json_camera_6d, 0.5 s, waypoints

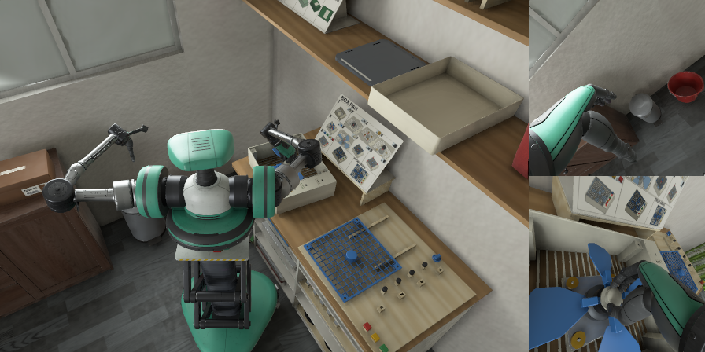R 121 -79 1941, -1 67 75, 96 22 -19, 26, tips 15 27 124, 24 66 125, 6 68 125, -10 40 61, -21 40 55. L -606 -114 1687, 0 67 75, 42 68 -61, 96, tips 15 12 123, 21 -106 124, 4 -106 125, -13 -107 122, -28 -104 102. Base. Camera 2271, -1 -67 -74
{"right": {"position": [0.121, -0.079, 1.941], "rotation": [0.294, -0.712, 0.638, 0.956, 0.225, -0.190], "gripper": 0.026, "thumb": [0.015, 0.027, 0.124], "index": [0.024, 0.066, 0.125], "middle": [0.006, 0.068, 0.125], "ring": [-0.010, 0.040, 0.061], "little": [-0.021, 0.040, 0.055]}, "left": {"position": [-0.606, -0.114, 1.687], "rotation": [0.909, -0.312, 0.276, 0.417, 0.677, -0.607], "gripper": 0.096, "thumb": [0.015, 0.012, 0.123], "index": [0.021, -0.106, 0.124], "middle": [0.004, -0.106, 0.125], "ring": [-0.013, -0.107, 0.122], "little": [-0.028, -0.104, 0.102]}, "base": [0.000, 0.000, 0.000]}

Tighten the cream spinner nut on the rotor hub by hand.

{"right": {"position": [0.121, -0.084, 1.934], "rotation": [0.290, -0.710, 0.641, 0.957, 0.222, -0.188], "gripper": 0.032, "thumb": [0.015, 0.023, 0.124], "index": [0.024, 0.071, 0.125], "middle": [0.007, 0.072, 0.125], "ring": [-0.010, 0.040, 0.062], "little": [-0.021, 0.040, 0.057]}, "left": {"position": [-0.606, -0.114, 1.687], "rotation": [0.909, -0.312, 0.276, 0.417, 0.677, -0.607], "gripper": 0.096, "thumb": [0.015, 0.012, 0.123], "index": [0.021, -0.106, 0.124], "middle": [0.004, -0.106, 0.125], "ring": [-0.013, -0.107, 0.122], "little": [-0.028, -0.104, 0.102]}, "base": [0.000, 0.000, 0.000]}
